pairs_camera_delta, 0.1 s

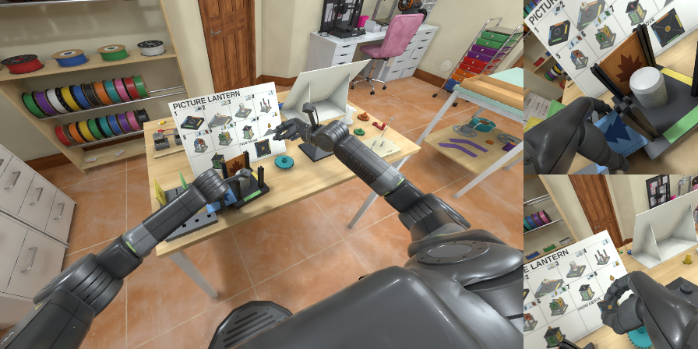R 56 -145 713, -80 25 54, 21 -73 65, 16, tips 15 31 124, 24 63 125, 7 62 125, -10 40 66, -22 39 59. L -155 82 698, 4 65 76, 46 66 -59, 84, tips 15 4 125, 24 -97 126, 6 -95 125, -10 -40 66, -21 -39 59. Base. Head -23 48. Camera 1466, 0 -66 -75

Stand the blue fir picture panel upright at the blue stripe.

R: grip=+1 thumb thumb_x=+0 thumb_y=+1 thumb_z=+0 index index_x=+0 index_y=-1 index_z=+1 middle middle_x=+0 middle_y=+0 middle_z=+0 ring ring_x=+0 ring_y=+0 ring_z=+0 little little_x=+0 little_y=+0 little_z=+0 | L: grip=-18 thumb thumb_x=+0 thumb_y=-17 thumb_z=+1 index index_x=+0 index_y=+6 index_z=+1 middle middle_x=+0 middle_y=+9 middle_z=+0 ring ring_x=+0 ring_y=+0 ring_z=-3 little little_x=+1 little_y=+0 little_z=-2 | base forward=+0 left=+0 turn_left=+0.0
